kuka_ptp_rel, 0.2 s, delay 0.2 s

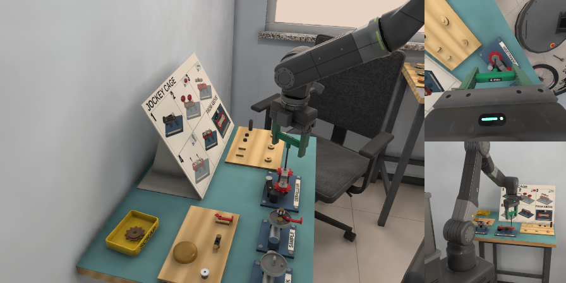R joints -12 33 90 0 58 -74, 530 30 131, -1 0 -100, -100 9 1, 75. Torso joints 424. Base. Camera 152 750 635, 57 -63 -53, -74 -68 1

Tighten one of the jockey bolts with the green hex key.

PTP_REL {A1 0.06, A2 -0.15, A3 0.24, A4 0.17, A5 -0.46, A6 21.93}
GRIP(65.0)
